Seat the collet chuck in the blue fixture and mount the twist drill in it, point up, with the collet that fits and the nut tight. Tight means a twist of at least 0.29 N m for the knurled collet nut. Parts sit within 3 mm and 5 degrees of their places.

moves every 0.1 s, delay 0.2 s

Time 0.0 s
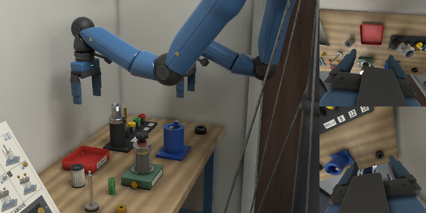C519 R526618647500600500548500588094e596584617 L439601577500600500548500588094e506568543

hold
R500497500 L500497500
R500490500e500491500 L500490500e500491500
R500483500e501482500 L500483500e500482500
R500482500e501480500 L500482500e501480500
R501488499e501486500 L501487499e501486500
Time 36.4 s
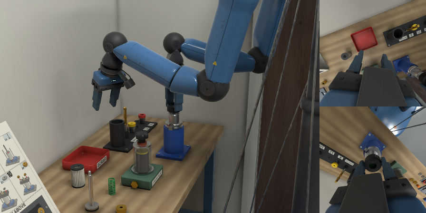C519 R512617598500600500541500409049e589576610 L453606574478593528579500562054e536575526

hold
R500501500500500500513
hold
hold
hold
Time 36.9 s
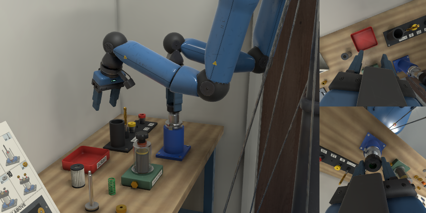C519 R512617598500600501539500408050e589576610 L453606573478593528579500562054e536575526

hold
R501499500
R501499500500488500500
R500499500500466500500
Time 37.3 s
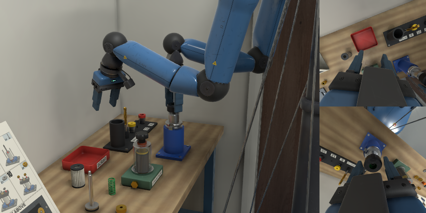C519 R512617598500600500540500408062e589576611 L453606574478593528579500562054e536575526

R500500500500451500500
R500500500500446500500
R500500500500446500500
R500500500500446500500
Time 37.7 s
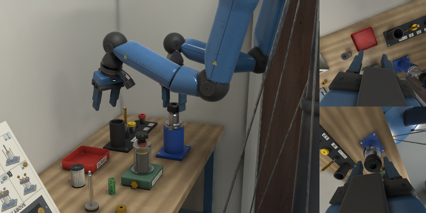C519 R512617598500600501587500451062e589576611 L453606573478593528579500562054e536575526

R500500500500446500500
R500499500500446500500
R500499500500446500500
R500500500500446500500
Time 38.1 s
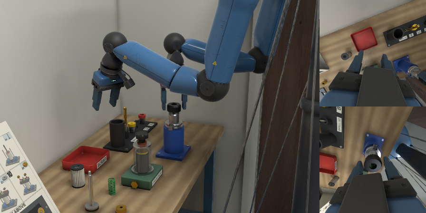C519 R512617598499600500595501531062e589576611 L453606573478593528579500562054e536575526

R500500500500446500500
R501500500500446500500
R501500500500446500500
R500500500501447500500
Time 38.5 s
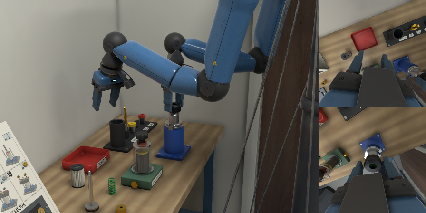C519 R512617598499600500541501591062e590576611 L453606573478593528579500562054e536575526

R500500500501446500500
R500500500500446500500
R500500500500446500500
R500500500500446500500
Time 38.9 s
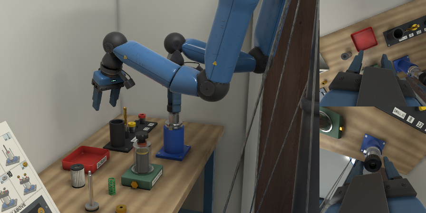C519 R512617598499600500461500592062e590576611 L453606573478593528579500562054e536575526

R500499500500446500500
R500499500500446500500
R500500500501446500500
R501500500501446500500
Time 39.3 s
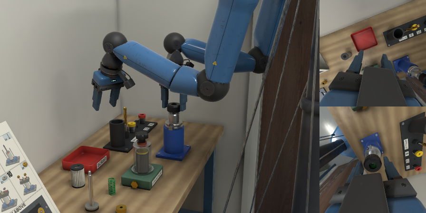C519 R512617598500600499406500533062e589576611 L453606574478593528579500562054e536575526

R501499499500446500500
R500499500500447500500
R500500500500446500500
R500500500500446500500
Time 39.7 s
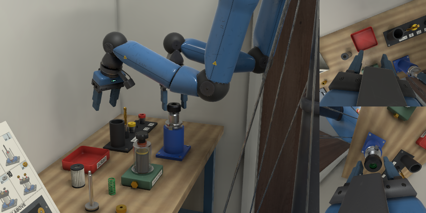C519 R512617598500600500412500453062e589576611 L453606573478593528579500562054e536575526

R500500500500446500500
R500500500500446500500
R500500500500459500500
R500499500500481500500
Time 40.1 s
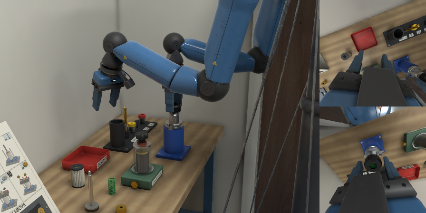C519 R512617598501600500475500403062e589576611 L453606574478593528579500562054e536575526

R500499500500495500500
hold
hold
R500500500500501500460
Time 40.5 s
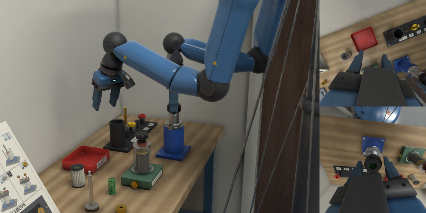C519 R512617598501600500492500400062e589576611 L453606573478593528579500562054e536575526

R500500500500500500460
R500500500500500500460
hold
hold
R501500500500500500460
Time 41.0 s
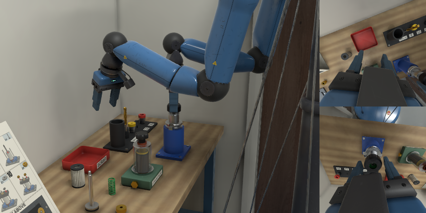C519 R512617598501600500492500400057e589576611 L453606573478593528579500562054e536575526

R501500500500500500490
R501500500500500500490
R501500500500512500490
R501500500500534500500
R501500500500549500500
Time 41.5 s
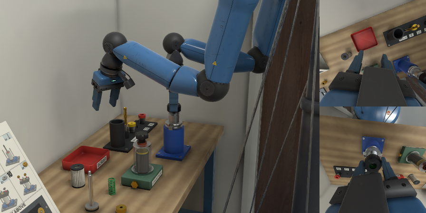C519 R512617598501600500489500401049e589576611 L453606573478593528579500562054e536575526

R501500500500554500500
R500500500500554500500
R500500500500554500500
R500500500500554500500
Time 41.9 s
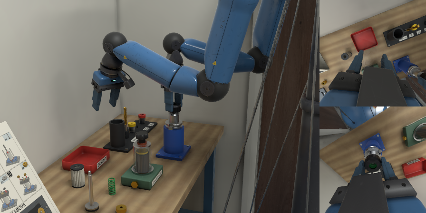C519 R512617598501600500426500433049e589576611 L453606574478593528579500562054e536575526

R500500500500554500500
R500500500500554500500
R500500500500554500500
R500500500500554500500
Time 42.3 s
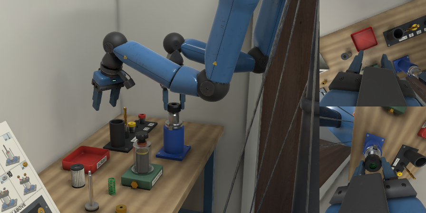C519 R512617598500600499400500509049e589576611 L453606574478593528579500562054e536575526

R500500500500554500500
R500500500500554500500
R500500500500554500500
R500500500500554500500
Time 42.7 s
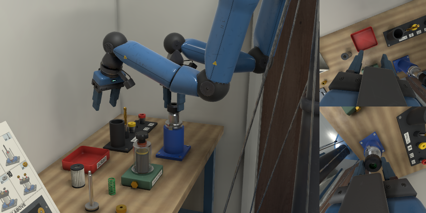C519 R512617598499600499439500580049e590576611 L453606573478593528579500562054e536575526

R500500500500555500500
R500500500500555500500
R500500500500554500500
R500500500500554500500
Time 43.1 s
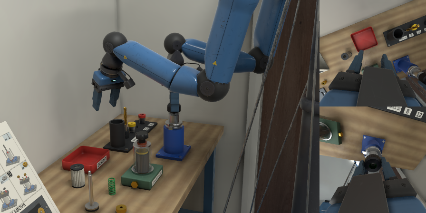C519 R512617598499600500518500598049e590576611 L453606573478593528579500562054e536575526

R500500500500554500500
R500500500500554500500
R500500500500554500500
R500500500500554500500
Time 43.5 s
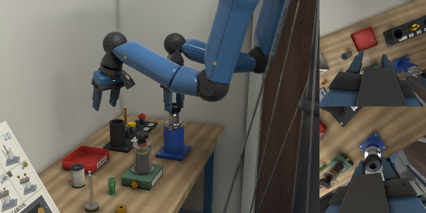C519 R512617598499600500585500553049e590576611 L453606573478593528579500562054e536575526

R500500500500554500500
R500500501500554500500
R500500500500554500500
R500500500500554500500
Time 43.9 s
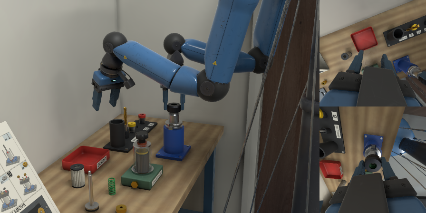C519 R512617598500600501596500474049e589576611 L453606573478593528579500562054e536575526

R500500500500554500500
R501500500500542500500
R501500500500520500500
hold
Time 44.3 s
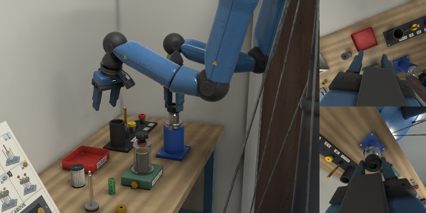C519 R512617598500600501548500412049e589576610 L453606574478593528579500562054e536575526

hold
R500500500500500500513
hold
hold
hold
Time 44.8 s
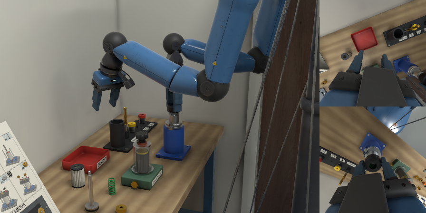C519 R512617598500600501539500408049e589576610 L453606573478593528579500562054e536575526

hold
hold
R501499500500496500500
R501499500500477500500
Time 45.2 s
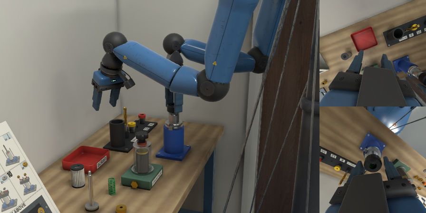C519 R512618598501600501539500408062e589576611 L453606574478593528579500562054e536575526

R500500500500457500500
R500500500500448500500
R500500500500446500500
R500499500500446500500
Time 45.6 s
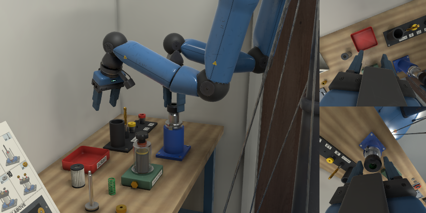C519 R512618598500600501575500434062e589576611 L453606573478593528579500562054e536575526

R500499500500446500500
R500500500500446500500
R500500500500446500500
R500500500500446500500
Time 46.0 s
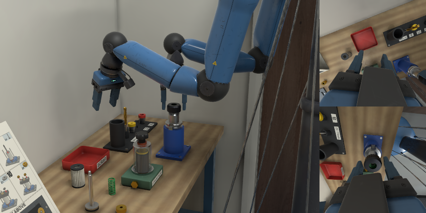C519 R512617598500600501599500511062e589576611 L453606573478593528579500562054e536575526

R500500500500446500500
R500500500500446500500
R500500500500446500500
R500500500500446500500
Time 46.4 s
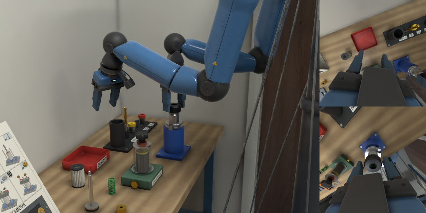C519 R512617598499600500559500581062e590576611 L453606573478593528579500562054e536575526

R500500500500446500500
R500499500500447500500
R501499500500446500500
R501500500500446500500
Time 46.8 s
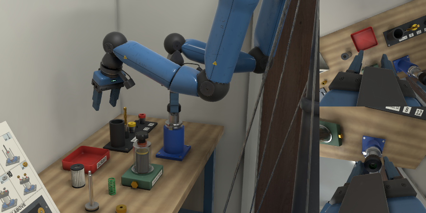C519 R512618598499600499481500598062e590576611 L453606573478593528579500562054e536575526

R500500500501446500500
R500500500501446500500
R500500499500446500500
R500499499500446500500
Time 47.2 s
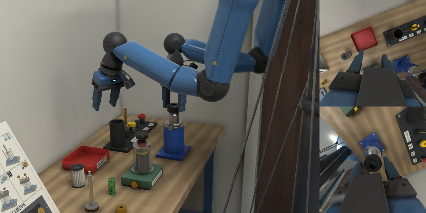C519 R512617598500600499415500552062e589576611 L453606574478593528579500562054e536575526

R500499500500446500500
R500500500500446500500
R500500500500447500500
R501499500500446500500
